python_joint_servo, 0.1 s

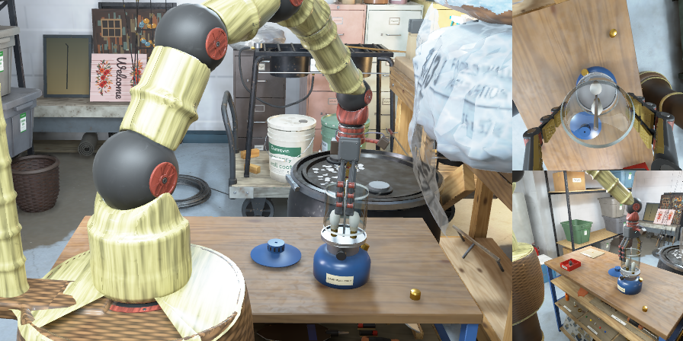R joints 32 35 28 70 0 48 -115, 611 -362 215, -1 1 -100, -99 12 1, 108. Torso joints 415. Camera -780 -264 810, 93 9 -35, 10 -100 1
arm.servo_j([0.560, 0.612, 0.480, 1.218, 0.002, 0.834, -2.011])
arm.gripper.move(0.108)
torso.move(0.415)

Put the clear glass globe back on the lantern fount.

arm.servo_j([0.558, 0.628, 0.490, 1.214, 0.002, 0.808, -2.009])
arm.gripper.move(0.103)
